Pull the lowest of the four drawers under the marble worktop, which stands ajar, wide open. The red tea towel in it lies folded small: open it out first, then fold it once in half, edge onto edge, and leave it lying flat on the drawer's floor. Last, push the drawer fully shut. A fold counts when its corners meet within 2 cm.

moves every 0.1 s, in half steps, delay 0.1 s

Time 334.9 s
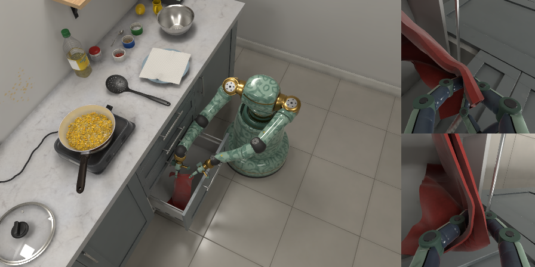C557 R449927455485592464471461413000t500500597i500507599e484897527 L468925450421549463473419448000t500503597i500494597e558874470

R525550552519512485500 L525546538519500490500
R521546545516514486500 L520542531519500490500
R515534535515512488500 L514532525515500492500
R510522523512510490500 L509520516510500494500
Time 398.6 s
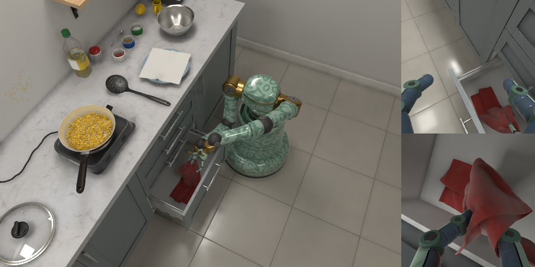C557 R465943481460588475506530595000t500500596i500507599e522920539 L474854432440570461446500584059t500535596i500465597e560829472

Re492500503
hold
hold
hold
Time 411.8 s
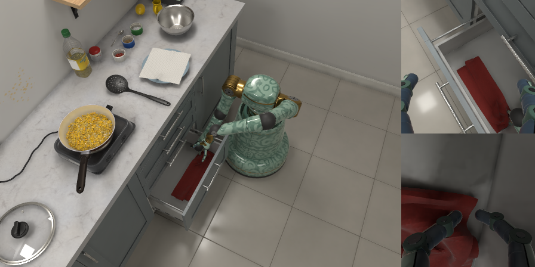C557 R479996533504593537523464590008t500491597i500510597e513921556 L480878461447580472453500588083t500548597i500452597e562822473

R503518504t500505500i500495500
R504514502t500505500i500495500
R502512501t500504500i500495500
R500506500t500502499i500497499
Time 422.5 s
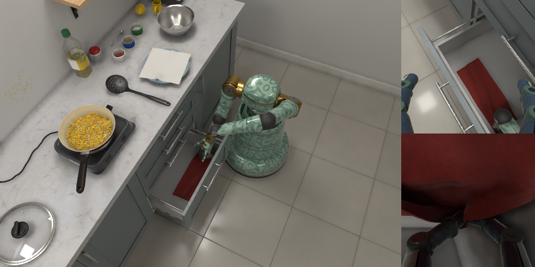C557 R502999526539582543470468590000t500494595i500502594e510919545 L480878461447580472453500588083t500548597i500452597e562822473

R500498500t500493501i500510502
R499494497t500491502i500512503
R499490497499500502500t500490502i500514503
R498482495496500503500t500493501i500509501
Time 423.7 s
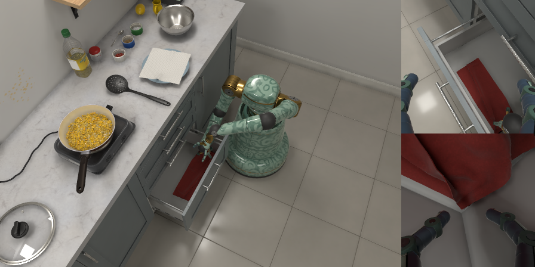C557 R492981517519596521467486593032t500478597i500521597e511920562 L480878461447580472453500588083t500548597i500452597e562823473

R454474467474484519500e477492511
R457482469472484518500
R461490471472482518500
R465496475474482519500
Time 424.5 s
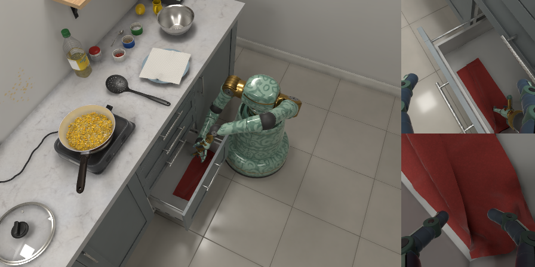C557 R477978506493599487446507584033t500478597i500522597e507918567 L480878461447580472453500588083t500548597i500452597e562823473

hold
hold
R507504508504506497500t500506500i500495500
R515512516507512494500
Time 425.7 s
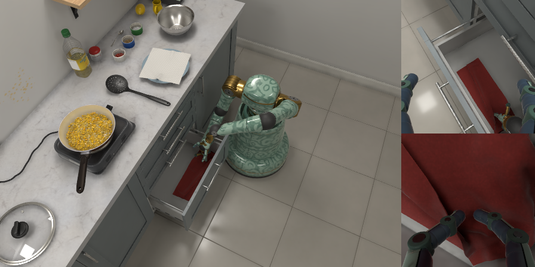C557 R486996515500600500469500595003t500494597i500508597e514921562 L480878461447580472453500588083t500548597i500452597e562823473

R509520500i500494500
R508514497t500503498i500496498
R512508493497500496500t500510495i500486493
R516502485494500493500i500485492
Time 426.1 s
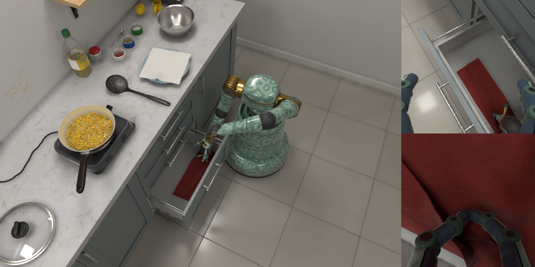C557 R488999515501600500471501596000t500497596i500505597e515921560 L480878461447580472453500588083t500548597i500452597e562823473

R516500479493500490500t500506498i500492497
R517498477493500486500t500511494i500483491
R516498475491500482500t500517488i500475482
R514496471489500481500t500519487i500473479
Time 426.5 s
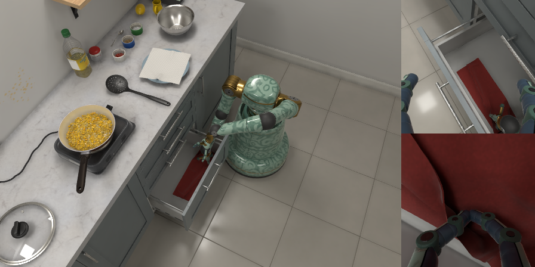C557 R492999509512599494472509596000t500499596i500504597e515921556 L480878461447580472453500588083t500548597i500452597e562823473

R512496470490500480500
R508496468490500480500
R506496469488502483500
R502496472487502485500
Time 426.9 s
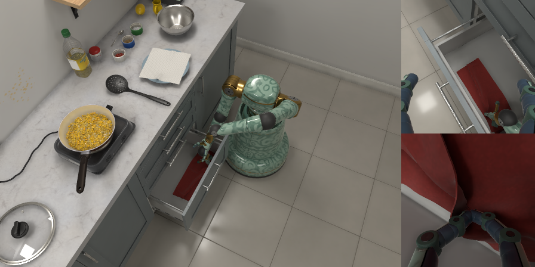C557 R494999503526596486475521594000t500500595i500505597e513921550 L480878461447580472453500588083t500548597i500452597e562823473

R498496477489500490500
R492492483492496498500t500517489i500473480
R489478490491492509500t500510493i500480487
R486462498489488519500t500500498i500493495e503504541
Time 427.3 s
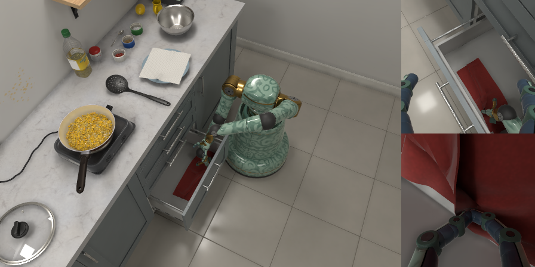C557 R493997498528594480472528592000t500500595i500505597e511920549 L480878461447580472453500588083t500548597i500452597e562822473

R477448502488486525500t500486501i500509500e501502554
R469442501486486531500t500492501i500505500e500500553
R463446498487482533500t500486501i500514501
R460456497487480533500t500495500i500506500
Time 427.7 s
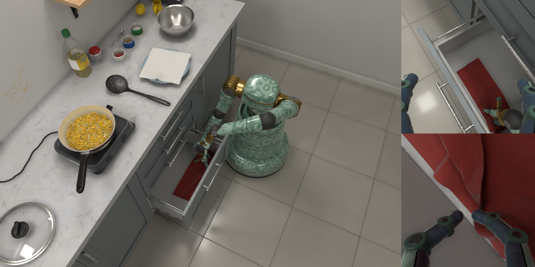C557 R486986498510596473455529585011t500489597i500510597e511920560 L480878461447580472453500588083t500548597i500452597e562823473

R460470497485478533500t500491500i500510500
R464484496485480528500
R479492497492488516500t500495500
R494496499497496505500
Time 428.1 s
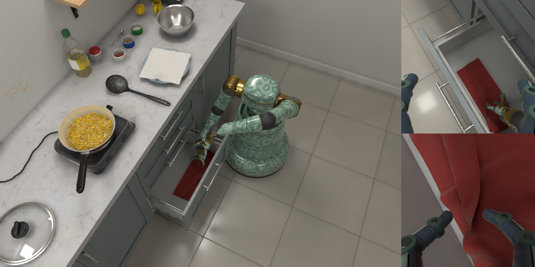C557 R478982497496593464440526575028t500480597i500519597e509919564 L480878461447580472453500588083t500548597i500452597e562823473

hold
hold
R508516511507506490500
R517536521512512479500
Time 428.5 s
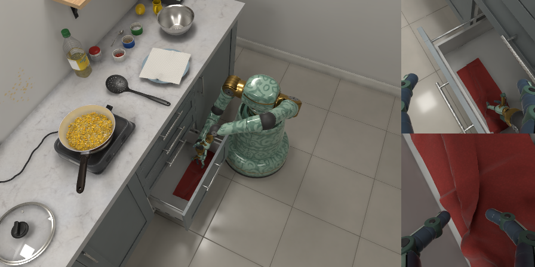C557 R479984498498594466441527576030t500479596i500520597e509919564 L480878461447580472453500588083t500548597i500452597e562822473

R520546518512514475500
R522550510512512475500
R520544505511512476500
R517534501508510482500
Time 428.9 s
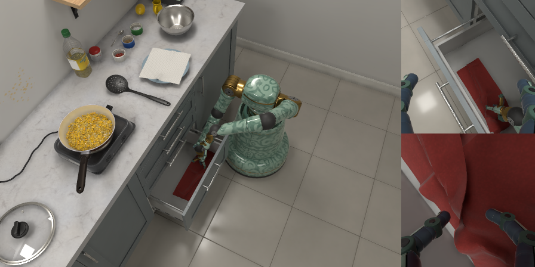C557 R483994501513596474454529584030t500479596i500520597e509920556 L480878461447580472453500588083t500548597i500452597e562822473

R513522495505506489500
R510514489500502496500
R505506480495502502500
R500500471492502507500
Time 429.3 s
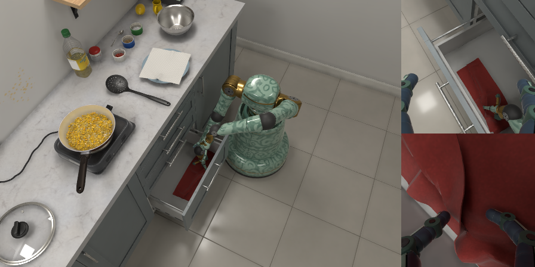C557 R485998498516595474458531585030t500479596i500520597e508919550 L480878461447580472453500588083t500548597i500452597e562822473

R494498471490504513500
R492496470488504516500
R487496472488504521500
R481496474487504523500
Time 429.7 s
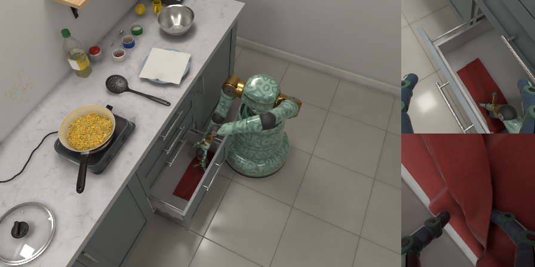C557 R483998492505594466457533584030t500479596i500520597e510920548 L480878461447580472453500588083t500548597i500452597e562822473

R475494473485504522500
R471494473487504523500
R471496473487504523500
R472498471488502521500
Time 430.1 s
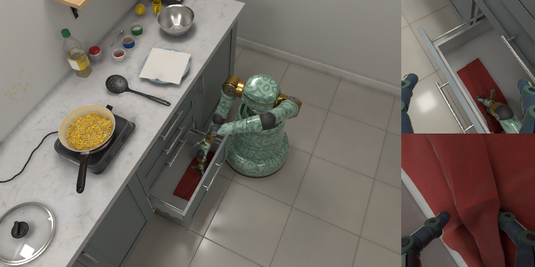C557 R477998485488589456454534582030t500479596i500520597e510919544 L480878461447580472453500588083t500548597i500452597e562822473

R473500472492502518500
R477500474493502514500
R482498476496500509500
R486496482
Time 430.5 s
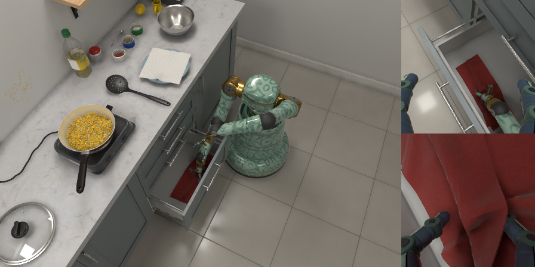C557 R471998479479585452451533580030t500479596i500520597e507916535 L480878461447580472453500588083t500548597i500452597e562822473

hold
R498494499
hold
hold
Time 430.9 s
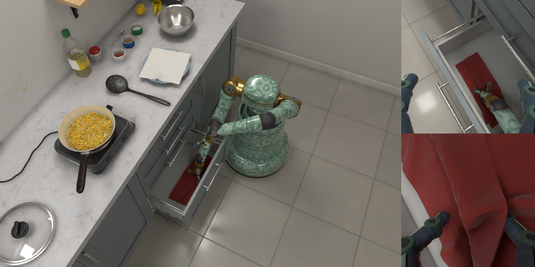C557 R470998478479585452451533580030t500479596i500520597e505914532 L480878461447580472453500588083t500548597i500452597e562822473

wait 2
R505498504499500502500
R507498508500500500500
R510498516503500495500
R513498524506500487500
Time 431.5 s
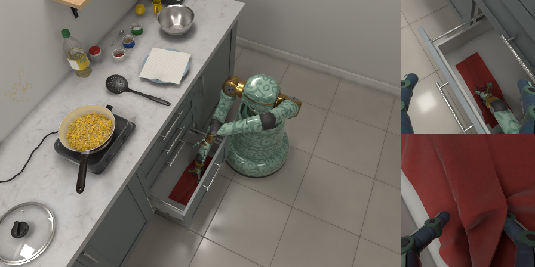C557 R471999480480585452451534581030t500479596i500520597e506915534 L480878461447580472453500588083t500548597i500452597e562822473

R516496532508498484500i500501500
R517494539511498481500t500499500
R519496544512498479500
R519496544513496477500
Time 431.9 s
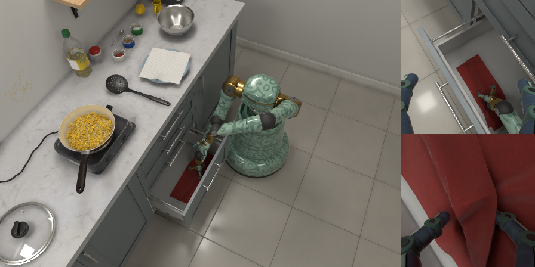C557 R475999488493591459455534583031t500479596i500520597e507918543 L480878461447580472453500588083t500548597i500452597e562822473

R519496544513496477500e488500530
R522498543513496477500i500501500
R520498542514494480500
R518498542516494481500i500501500
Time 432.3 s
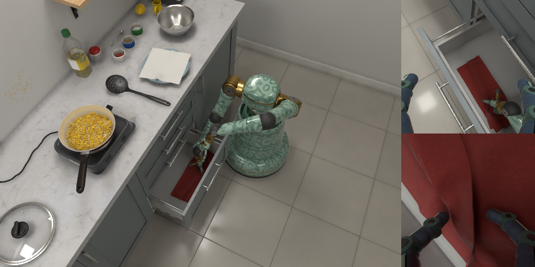C557 R479999497509594468457532584031t500478596i500521597e505918549 L480878461447580472453500588083t500548597i500452597e562822473

R519498540516494481500
R519498535515494483500t500499500
R517498530513494486500i500502500
R515498525510496489500
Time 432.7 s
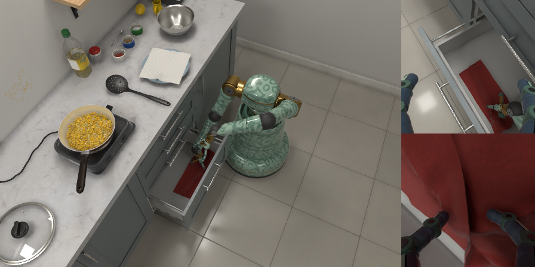C557 R483999505523595480458528586032t500478596i500521597e504918552 L480878461447580472453500588083t500548597i500452597e562822473

R511498519508498493500
R506498511506498496500i500502500
hold
hold
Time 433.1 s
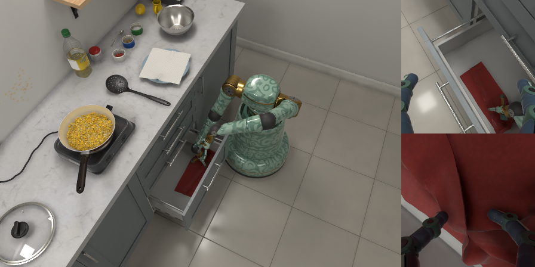C557 R484999508527595484457526587034t500478596i500522596e504918552 L480878461447580472453500588083t500548597i500452597e562822473

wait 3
R504494495497500501500t500499500i500502501
R507492490496502503500i500503501
R510494483496502505500i500501500
R511496476495502506500t500499500
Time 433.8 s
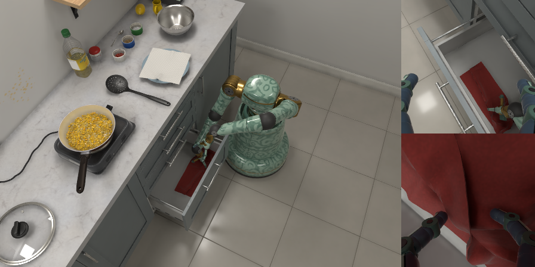C557 R485998505525595482458527586037t500477596i500524597e505918553 L480878461447580472453500588083t500548597i500452597e562822473

R504494473491504509500
R496494471490504511500t500499500
R486496469489504515500t500499500
R477496469485506517500t500499500i500501500
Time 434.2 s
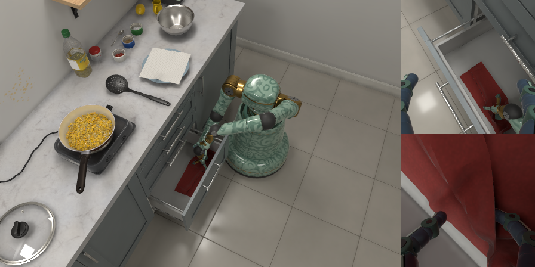C557 R484998499516595475458530585037t500476596i500524597e507919551 L480878461447580472453500588083t500548597i500452597e562822473

R472496469484506519500t500499500
R471496469485506522500t500499500
R471496467486504524500t500499500i500501500
R473496468486504524500
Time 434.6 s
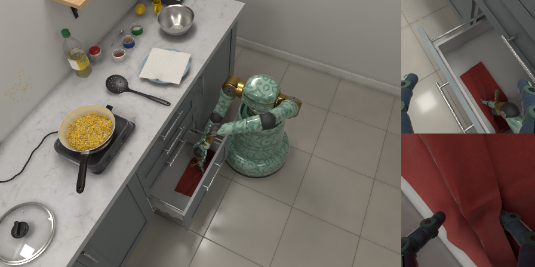C557 R478998492500593464456533584039t500475596i500524597e507919548 L480878461447580472453500588083t500548597i500452597e562822473

R472498469488504525500
R472498471488502525500
R473496472491502524500
R477498474492502521500
